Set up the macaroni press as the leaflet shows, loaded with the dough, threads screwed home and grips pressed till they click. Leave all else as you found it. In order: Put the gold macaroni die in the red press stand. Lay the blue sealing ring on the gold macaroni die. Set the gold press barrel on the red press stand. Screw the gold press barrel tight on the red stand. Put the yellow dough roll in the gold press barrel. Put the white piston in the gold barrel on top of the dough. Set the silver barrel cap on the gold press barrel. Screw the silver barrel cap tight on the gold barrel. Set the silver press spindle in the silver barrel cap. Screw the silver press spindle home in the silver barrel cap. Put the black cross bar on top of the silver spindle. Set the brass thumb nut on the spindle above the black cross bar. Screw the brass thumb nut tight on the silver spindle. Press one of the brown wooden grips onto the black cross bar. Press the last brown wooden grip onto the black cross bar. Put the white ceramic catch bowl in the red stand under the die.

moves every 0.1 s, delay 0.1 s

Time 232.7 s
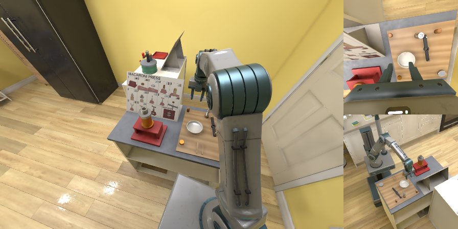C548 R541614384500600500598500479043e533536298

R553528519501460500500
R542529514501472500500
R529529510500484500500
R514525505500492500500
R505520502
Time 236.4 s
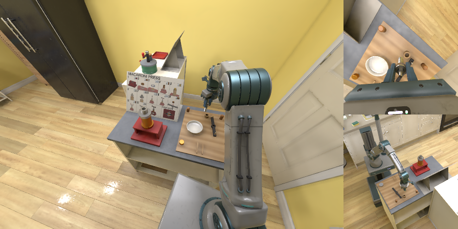C548 R557630390501600501586499552027e543541308

R446464482500465500500
R444467481499463500500
R444468481499463500500
R444470481500464500500
R443471480500464500500
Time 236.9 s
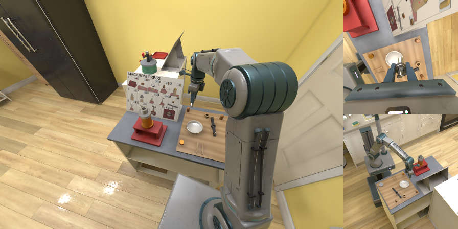C548 R529611381500600501539499592027e538532294

R443473481500464500500e487495487
R444474482500463500500e486497491
R443476482499463501500
R443476482499464501500
R442478482500464500500
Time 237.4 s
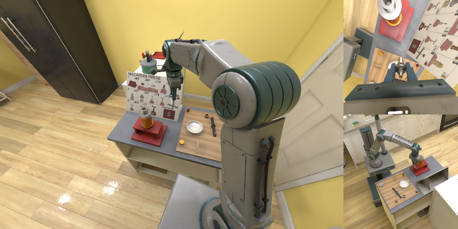C548 R498597371500600501473499596027e532530288

R441479481500465500500
R444482482500471500500
R451485484500478501500
R464494488500486501500
R477503492500493500500
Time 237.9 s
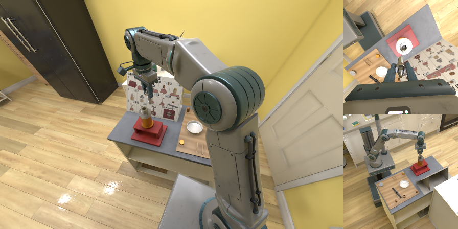C548 R468587361500600500425500567027e523533290

R488510496
R495513498
R500512499500500501500
R501507499
R501503499
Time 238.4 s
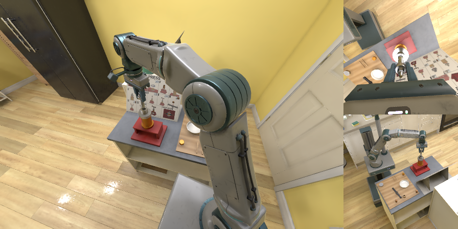C548 R461592358500600500421500562027e520535291

hold
hold
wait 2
R500500500
R500501500
R501502500
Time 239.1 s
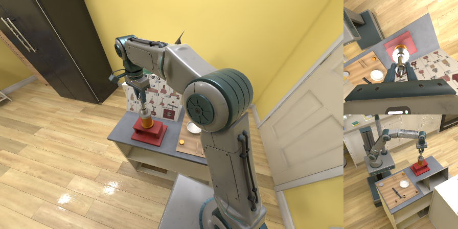C548 R461593358499600500421499562027e520534291

R501504500
R501505500
R500505500
R500505500
R501505500
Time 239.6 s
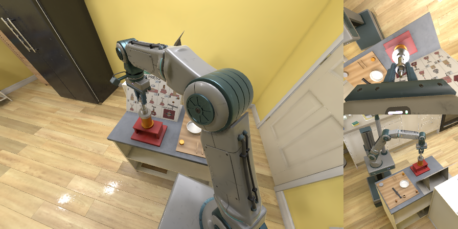C548 R461596358499600500421499562027e520534291

R501504500
hold
hold
R500500500500523500500
R500500500500547500500
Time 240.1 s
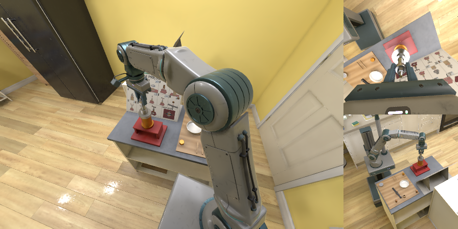C548 R462597358499600500423499564027e520534291

R500500499500557500500
R500500500500557500500e490499492
R500500500500557500500
R500500500500557500500
R500500500500558500500
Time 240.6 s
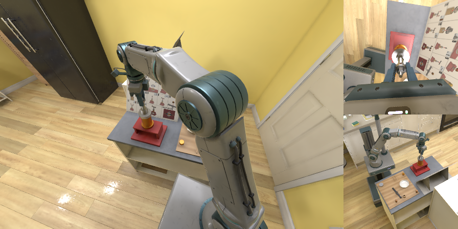C548 R463597359500600501515499599027e516534288

R500501500500558500500
R500500500500558500500
R500500501500557500500
R500500501500557500500
R500500501500558500500
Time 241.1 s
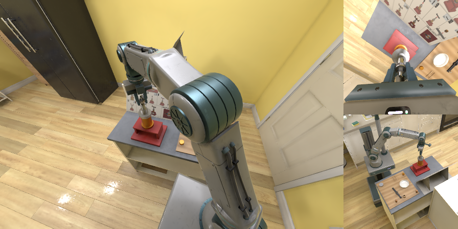C548 R464598358501600501593499537027e513534286

R500500501500558500500e490502493
R500500501500557500500
R501500501500557500500
R501500501500558500500
R501500500500558500500
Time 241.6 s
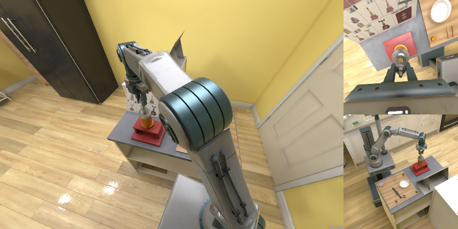C548 R463598357501600500578499438027e509535283

R501500500500558500500
R501500500500557500500
R501500500500553500500
R501500500500534500500
R501500500500514500500
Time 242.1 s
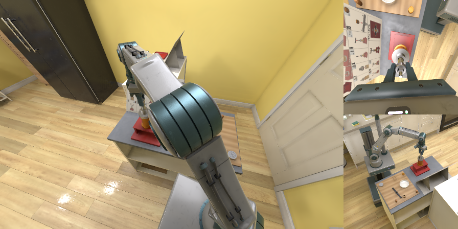C548 R462598356500600499491499400027e505536280

hold
hold
R502501499500499500515
R502501499500499500512
R500500500
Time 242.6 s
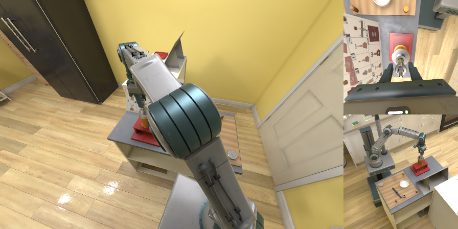C548 R463598356500600499486499401041e504536280

hold
R500500500500496500500
R501499499500478500500e501500500
R501499499500458500500
R500500500500447500500
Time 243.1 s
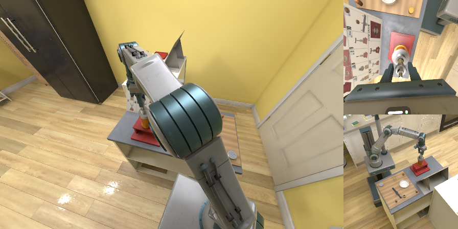C548 R463598356500600499507499400039e505536280

R500500501500445500500
R500499500500445500500
R500499500500445500500
R500500500500445500500
R500500501500445500500
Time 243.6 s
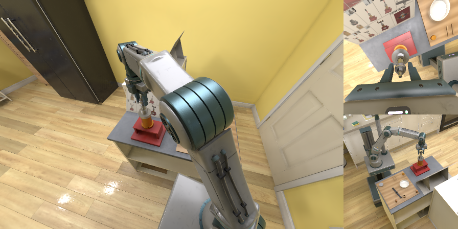C548 R464598357501600500588499452039e509535283

R500500500500445500500
R501500500500445500500e505499503
R500500500500445500500
R500500500500445500500
R500500500500445500500
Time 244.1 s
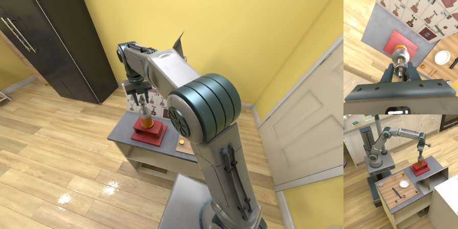C548 R464598358500600501588499548039e513535285

R501500500500445500500
R500499499500445500500
R500499499500445500500
R500499500500445500500
R500500500500445500500
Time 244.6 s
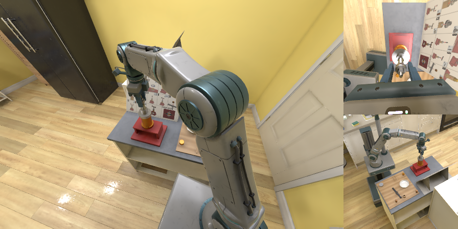C548 R462598359500600501506499600039e517534288

R500500500500445500500e504500503
R500499499500445500500
R500500500500445500500
R501500501500445500500
R501500500500445500500
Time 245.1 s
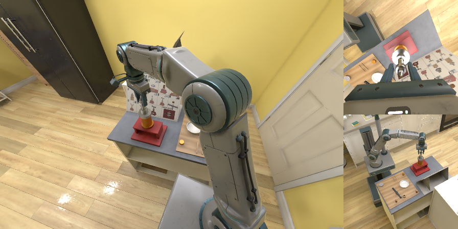C548 R461598358499600500419500559039e520534291

R500500499500448500500
R501500500500465500500
R501500501500483500461
hold
R500500500500502500500
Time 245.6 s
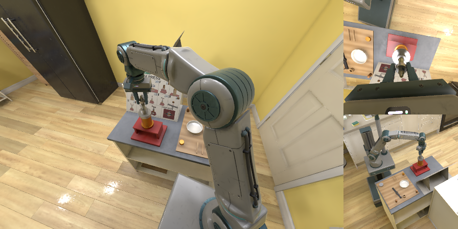C548 R461598357500600500400500499027e523535293

R501500500500523500500
R501500500500544500500
R501500500500556500500
R501501500500558500500
R501500500500558500500e491499492
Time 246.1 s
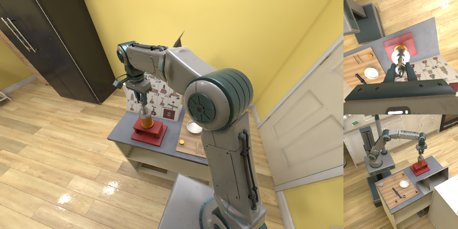C548 R461598358499600500419499558027e521535292

R501500500500558500500
R501500500500557500500
R501500500500557500500
R501500500500558500500
R501500500500558500500
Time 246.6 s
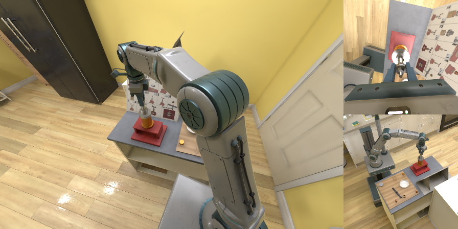C548 R463598359500600501510499600027e517534288

R501500500500557500500
R501500501500557500500
R501500501500558500500e490501493
R501500501500558500500
R501500501500558500500
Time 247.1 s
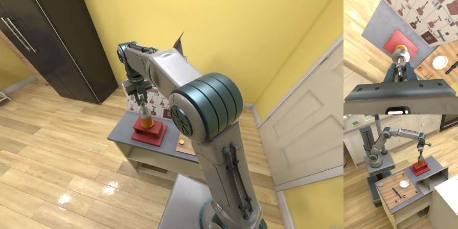C548 R464598358500600501591500541027e513534286

R501500501500557500500
R501500501500557500500
R501500501500558500500
R501500501500558500500
R502500501500558500500
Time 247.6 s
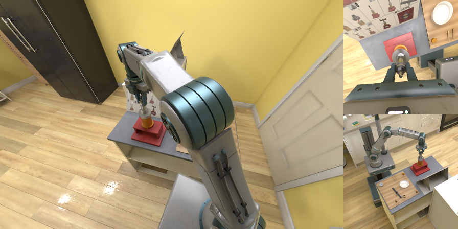C548 R464598357501600500581499442027e509535283

R501501500500558500500
R501501500500557500500e488503493
R501501500500557500500
R501501500500558500500
R502501500500558500500
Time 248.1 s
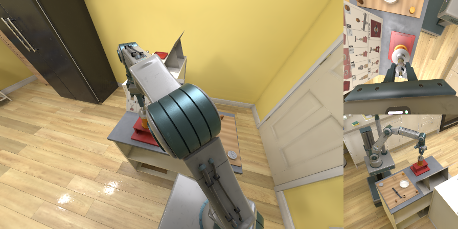C548 R462598356500600499490499400027e504536280

R502501500500554500500
R502501500500534500500
R502500500500513500500
hold
hold
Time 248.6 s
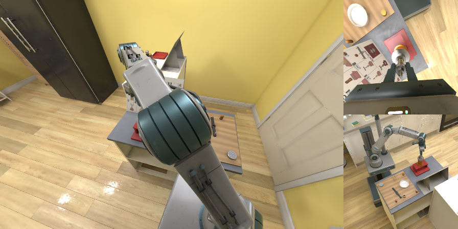C548 R462598356500600499434499425027e501538278

R501500500500499500514
R501500500500499500512
hold
hold
R500500500500496500500
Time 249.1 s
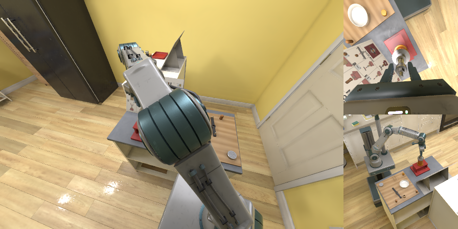C548 R462598357500600499434499425039e501538278

R501500500500477500500
R501500500500456500500
R500500500500445500500
R500500500500443500500
R500500500500443500500
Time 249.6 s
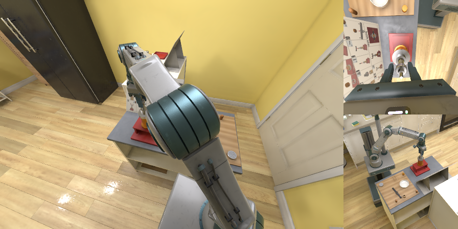C548 R462598356500600499491500400039e504536280

R500500499500444500500e506498503
R500500499500444500500
R500500500500443500500
R501499501500443500500
R501499500500443500500
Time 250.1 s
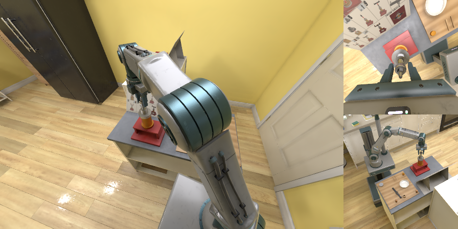C548 R464598357501600500581500441039e508535282

R500500499500443500500
R500500500500443500500
R500500500500443500500
R500500500500443499500
R501500500500443499500e504500504
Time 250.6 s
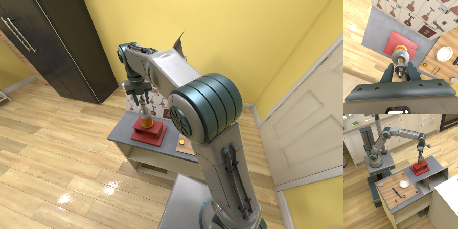C548 R464598358500600501592500540039e513534285

R501500500500443500500
R501500499500443500500
R500499499500444500500
R500499500500444500500
R500500500500443500500
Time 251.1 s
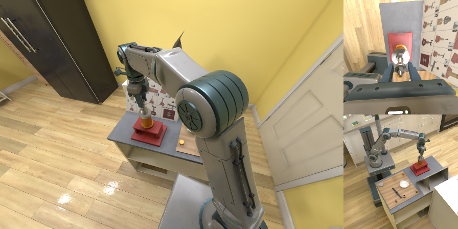C548 R463598359500600501512499599039e516534288

R501500500500443500500
R500500499500443500500
R500500500500443500500
R500500500500447500500e503501504
R500500500500464500500
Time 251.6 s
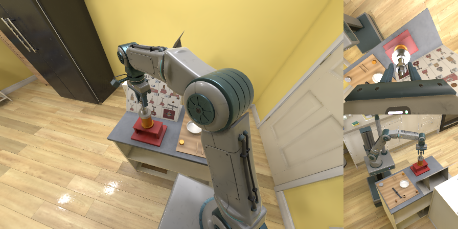C548 R462598358499600500421499561039e520534291

R500500499500482500461
R501500500500494500500
R501500500500502500500
R502500500500523500500
R501500500500545500500
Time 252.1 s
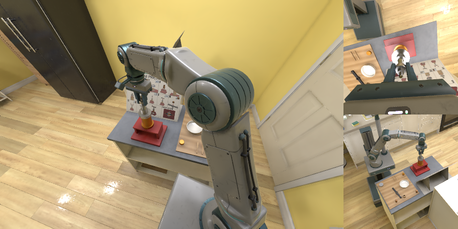C548 R461598358499600500410499544027e521534291

R502500500500556500500
R502500500500558500500
R502500500500559500500
R502500500500559500500
R502500500500559500500
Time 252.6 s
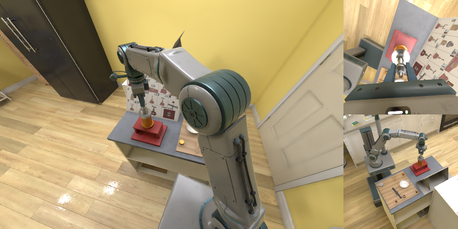C548 R462598359499600501488499599027e518534289

R502500500500559500500
R501500500500559500500e490500493
R501500500500558500500
R501500500500558500500
R501500500500558500500
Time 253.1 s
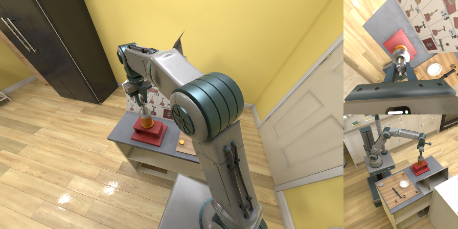C548 R464599358500600501580499560027e514534286

R501500500500558500500
R501500500500558500500
R502500500500558500500
R502500500500558500500
R502500500500558500500e489502493
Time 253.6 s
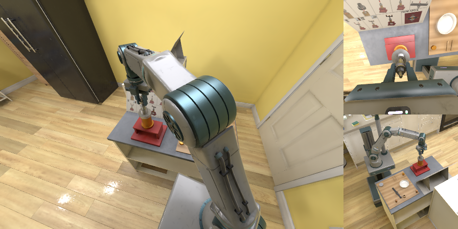C548 R464599357501600500592499460027e511535284

R502500500500558500500
R502500500500557500500
R502500500500557500500
R502500500500558500500
R502500500500558500500
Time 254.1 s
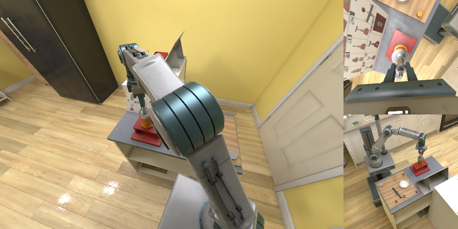C548 R463599356500600499511499401027e506536281

R502500500500558499500
R502500500500554499500
R502500500500534500500
R502500500500513499500
hold
